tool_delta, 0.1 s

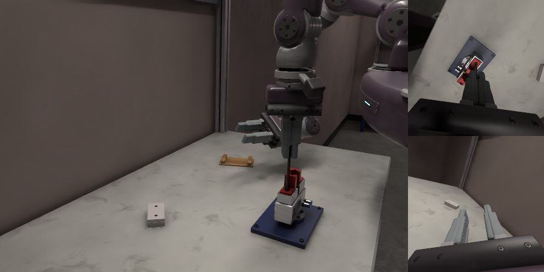R 108 242 829, -89 -4 -46, -37 -51 77, 32. L 164 205 581, 1 100 -1, -100 1 10, 4. Base. Camera 378, 0 29 96, 100 0 0

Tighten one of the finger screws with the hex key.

R500500500500500500500 L499501501500499532496 B500500500
